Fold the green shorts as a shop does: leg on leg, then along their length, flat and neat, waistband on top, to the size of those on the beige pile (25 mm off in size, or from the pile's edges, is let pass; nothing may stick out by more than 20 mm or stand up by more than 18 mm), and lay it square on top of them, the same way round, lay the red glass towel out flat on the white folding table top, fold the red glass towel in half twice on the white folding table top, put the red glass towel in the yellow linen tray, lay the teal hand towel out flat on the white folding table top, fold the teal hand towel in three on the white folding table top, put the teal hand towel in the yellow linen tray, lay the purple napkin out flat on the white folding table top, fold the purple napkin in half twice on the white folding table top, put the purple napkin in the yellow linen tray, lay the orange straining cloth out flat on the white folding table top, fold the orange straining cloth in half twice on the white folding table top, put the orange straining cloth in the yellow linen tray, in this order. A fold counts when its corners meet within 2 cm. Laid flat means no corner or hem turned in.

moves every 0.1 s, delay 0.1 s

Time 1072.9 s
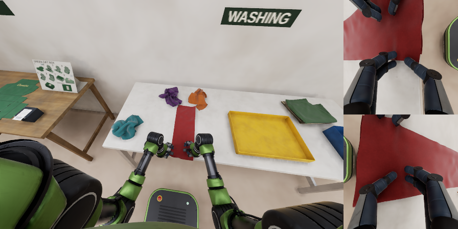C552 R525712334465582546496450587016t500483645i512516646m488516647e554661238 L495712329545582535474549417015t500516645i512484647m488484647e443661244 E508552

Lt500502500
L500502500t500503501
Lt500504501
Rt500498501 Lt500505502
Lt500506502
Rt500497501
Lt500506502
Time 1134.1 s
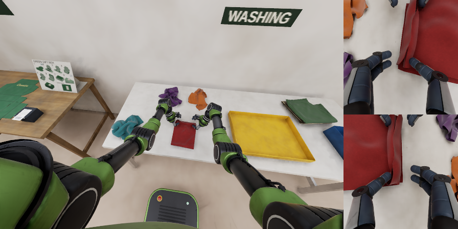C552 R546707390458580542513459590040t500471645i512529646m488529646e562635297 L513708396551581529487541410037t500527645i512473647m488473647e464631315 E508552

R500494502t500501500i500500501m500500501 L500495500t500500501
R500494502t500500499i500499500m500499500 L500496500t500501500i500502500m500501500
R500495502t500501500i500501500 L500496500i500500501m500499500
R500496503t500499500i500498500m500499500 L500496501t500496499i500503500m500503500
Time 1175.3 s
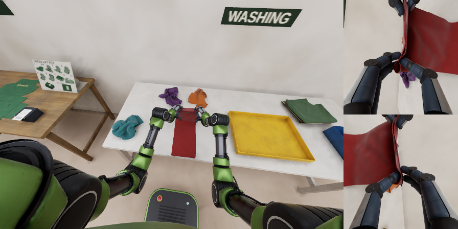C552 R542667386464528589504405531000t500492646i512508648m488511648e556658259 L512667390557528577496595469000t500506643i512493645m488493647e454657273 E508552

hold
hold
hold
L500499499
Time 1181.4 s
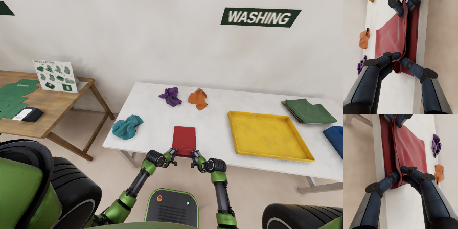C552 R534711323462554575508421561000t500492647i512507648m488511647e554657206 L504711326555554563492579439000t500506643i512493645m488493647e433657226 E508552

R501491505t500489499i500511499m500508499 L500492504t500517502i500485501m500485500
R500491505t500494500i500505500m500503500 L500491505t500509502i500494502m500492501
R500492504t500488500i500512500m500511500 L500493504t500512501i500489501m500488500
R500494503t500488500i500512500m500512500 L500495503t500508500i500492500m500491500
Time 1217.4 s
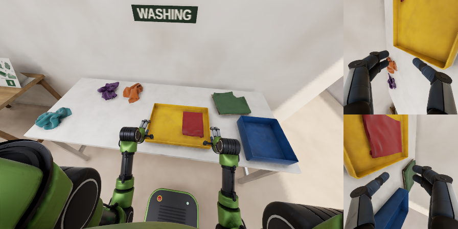C552 R559669343504550587502413550050t500466646i512533647m488533647e549657223 L452669357519550584489586451050t500535645i512467646m488467647e440656237 E508552

B499529500
B499533500
B500537500
B500540500
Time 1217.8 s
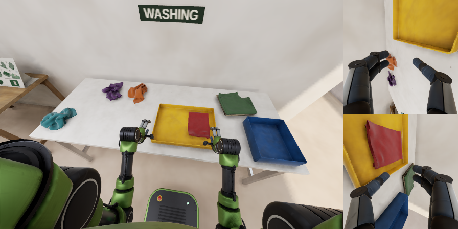C553 R564668345503550587502413550050t500466646i512533647m488533647e556656225 L457668358519550584489587451050t500535645i512467646m488467647e448656239 E508552

B499544500
B499548500
B500552500
B500555500
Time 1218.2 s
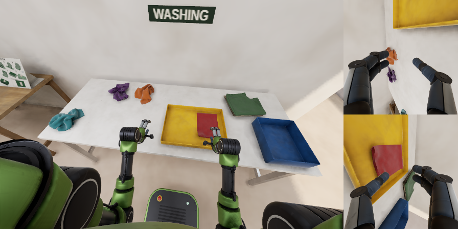C553 R562670344503550587502413550050t500466646i512533647m488533647e555658223 L455670357519550584489586451050t500535645i512467646m488467647e446658237 E508552

B499558500
B499561500
B500563500
B500566500
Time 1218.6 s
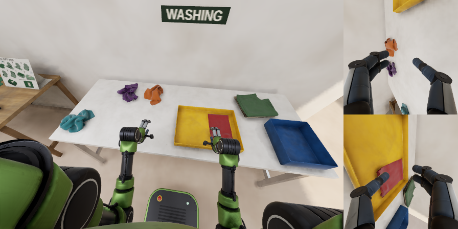C553 R559671341504550587502413550050t500466646i512533647m488533647e551659221 L452672356520550584489586451050t500535645i512467646m488467647e443659236 E508552

B499568500
B499569500
B499571500
B499572500
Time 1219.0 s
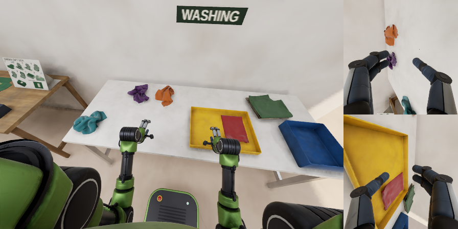C552 R563670343503550587502413550050t500466646i512533647m488533647e557658222 L456670356519550584490586451050t500535645i512467646m488467647e449657236 E508552

B499573500
B499574500
B499575500
B500574500
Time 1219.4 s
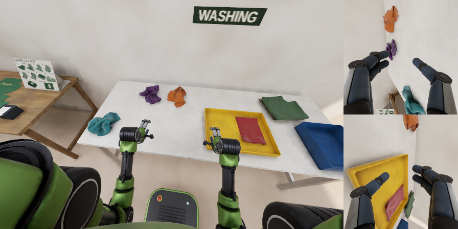C551 R565668344505550587503413550050t500466646i512533647m488533647e557656223 L458669359521550584488586451050t500535645i512467646m488467647e448656240 E508552

B500574500
B499574500
B499574500
B499572500
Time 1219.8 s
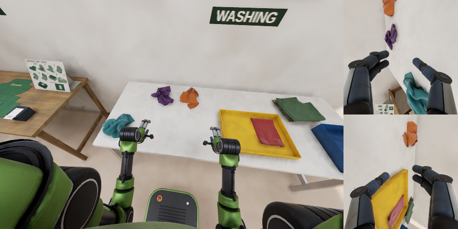C552 R561668342505550587502413550050t500466646i512533647m488533647e554655222 L455668357520550584489586451050t500535645i512467646m488467647e446655237 E508552

B499571500
B499569500
B500568500
B500566500
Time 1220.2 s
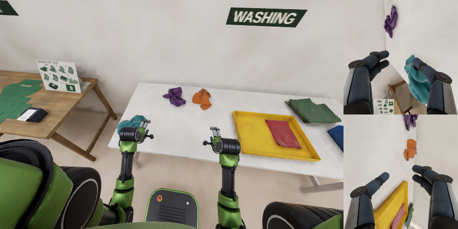C553 R565673345504550587502413550050t500466646i512533647m488533647e558661225 L458673359520550584489586451050t500535645i512467646m488467647e450661240 E508552

B499563500
B499560500
B499558500
B499555500
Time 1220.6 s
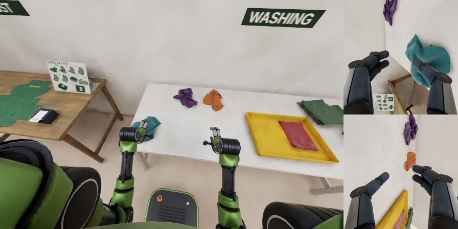C552 R561664345504550587502413550050t500466646i512533647m488533647e554652225 L454664359520550584489587451050t500535645i512467646m488467647e445652240 E508552

B499552500
B500548500
B500545500
B500541501
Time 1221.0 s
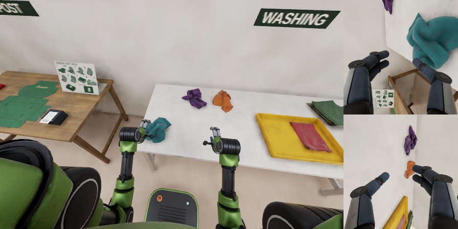C552 R562670345504550587502413550050t500466646i512533647m488533647e556658225 L456670358519550584489587451050t500535645i512467646m488467647e447658239 E508552

B499537500
B499533500
B500529500
B500524500
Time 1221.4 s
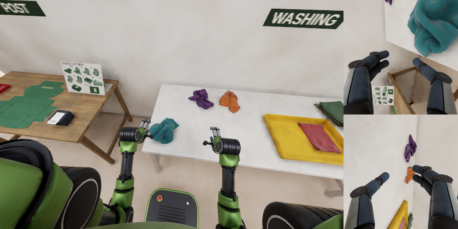C553 R563669339504550587502413550050t500466646i512533647m488533647e555657219 L457669353520550584489587451050t500535645i512467646m488467647e446657234 E508552

B500520500
B500515500
B500511500
B500506500
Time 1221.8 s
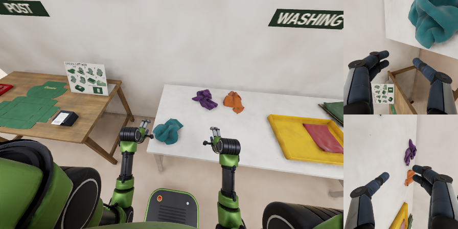C551 R565664346504550587502413550050t500466646i512533647m488533647e556652225 L458665359519550584489586451050t500535645i512467646m488467647e448652239 E508552

hold
hold
R497502505499500501500t500501500i500499500m500499500
R491504511497501502500
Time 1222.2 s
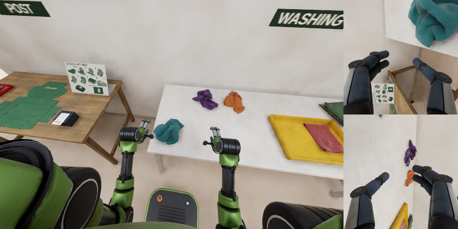C551 R565664346503550587502413550050t500466646i512533647m488533647e556652226 L458665359519550584489586451050t500535645i512467646m488467647e447652239 E508552

R484507520495502504500t500504499i500497499m500497499
R479510526494502506500t500503500i500497500m500497500
R476513530493502507500
R475514530493502507500t500506499i500495500m500495500
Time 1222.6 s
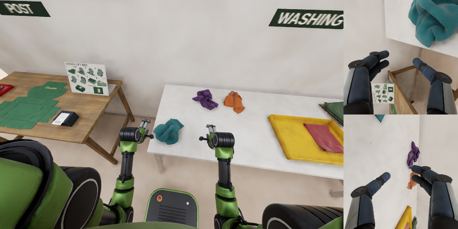C551 R559668353503555584507416554044t500469645i512530646m488530646e557653234 L458665359519550584489586451050t500535645i512467646m488467647e447652239 E508552

R475514530493502507500t500501500i500499500m500499500
R475515529493502507500t500505499i500497499m500497499
R474516529492502507500t500502501i500497500m500497500
R474516528492502507500t500502500i500498500m500498500
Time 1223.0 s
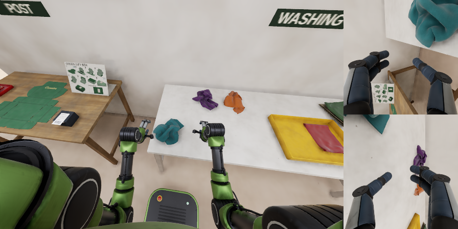C551 R550673363500562578515422561038t500473645i512527646m488528646e556653247 L458665359519550584489586451050t500535645i512467646m488467647e447652239 E508552

R474517528492502507500t500505499i500495500m500495500
R475517527493502507500t500504500i500496500m500496500
R475517527493503506500i500496500m500496500
R474517527493504506500t500501500i500499500m500499500
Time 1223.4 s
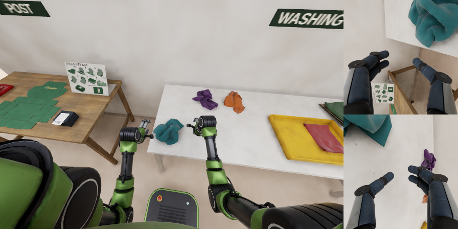C551 R540683373498569572524430567029t500477645i512523646m488523646e552654259 L456668359520550584489586451050t500535645i512467646m488467647e444655240 E508552

R474518527493505506500t500506498i500495499m500495499
R474519527493505506500t500503500i500496500m500496500
R474520525492506506500t500502501
R475522523492506506500t500499500i500500501m500500501
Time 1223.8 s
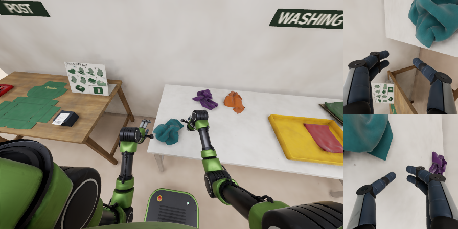C551 R531690383497575566533438571021t500481644i512519646m488519646e549650272 L456668359520550584489586451050t500535645i512467646m488467647e444655240 E508552

R477526519493505506500t500501501i500499501m500499501
R481529515494504505500t500502500i500499500m500499500
R487527509t500506499i500495499m500495499
R492522505t500501500i500499500m500498500
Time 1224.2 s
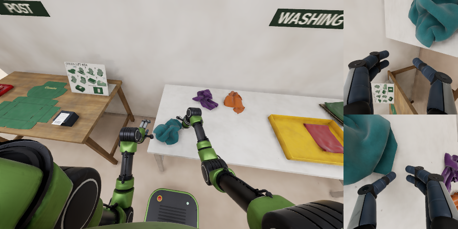C551 R523700390496580559541447574020t500482645i512518647m488519647e546644283 L456668359520550584489586451050t500535645i512467646m488467647e444655240 E508552

R496514501t500504499i500495499m500495499
Rt500498501i500501500m500501500
Rt500503499i500497499m500497499
Rt500498501i500501501m500501501
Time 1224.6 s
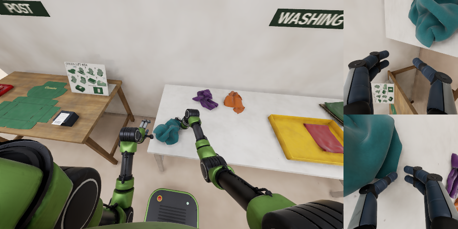C551 R521705390496581559542448574013t500485644i512515646m488515646e545642286 L456668359520550584489587451050t500535645i512467646m488467647e444655240 E508552

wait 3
R501500499
R500502499
R500503499
R500503499
R500503499
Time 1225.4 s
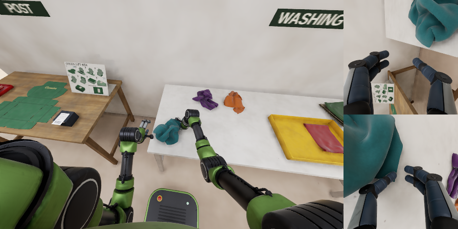C551 R521705390496581559542448574016t500483645i512516647m488516647e545642286 L456668359520550584489586451050t500535645i512467646m488467647e444655240 E508552

R500503499
R500503499
R500503499
R501503499
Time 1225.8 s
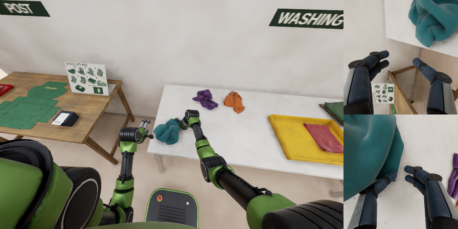C551 R521707390496581559542448574016t500483645i512516647m488516647e545642286 L456668359520550584489586451050t500535645i512467646m488467647e444655240 E508552

R501503499
R501503499
Rt500497501
hold
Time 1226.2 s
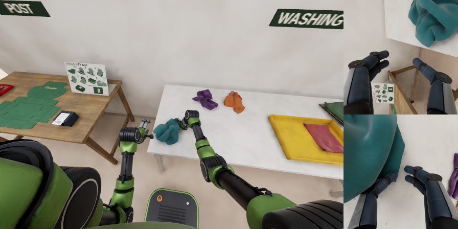C551 R522704391495581559541448575014t500485644i512516647m488516647e548639287 L458665359519550584489587451050t500535645i512467646m488467647e447652239 E508552

Rt500496502
Rt500495502
hold
Rt500494503
R505502498
R510501496500501499500t500493503
R518501494t500493502
R523502491499501498500
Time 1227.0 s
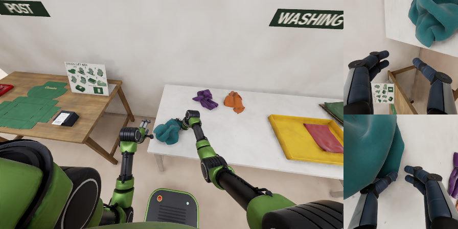C551 R524704390495580559541447575015t500484646i512516647m488516647e549639286 L458665359519550584489587451050t500535645i512467646m488467647e447652239 E508552

R526502489499501497500
R526503487499501497500t500493501
R525502485500502496500
R524503483500503496500
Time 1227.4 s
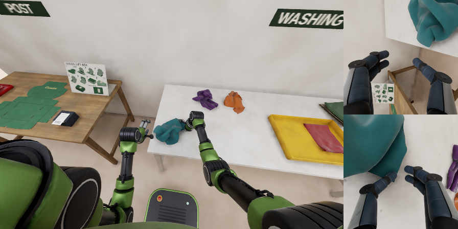C551 R532704387498581559540447574016t500483645i512516647m488516647e551642283 L458665359519550584489587451050t500535645i512467646m488467647e447652239 E508552

R522502481500504496500
R520503479499505496500
R518503477499505496500
R517503476499504496500
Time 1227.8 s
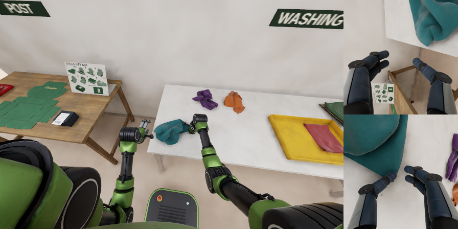C551 R539703381504581559541445573017t500482645i512516647m488516647e553645276 L458665359519550584489587451050t500535645i512467646m488467647e447652239 E508552

R516502475499504496500
R515502474499504497500
R514502474499504497500
R514502474500503496500t500495502
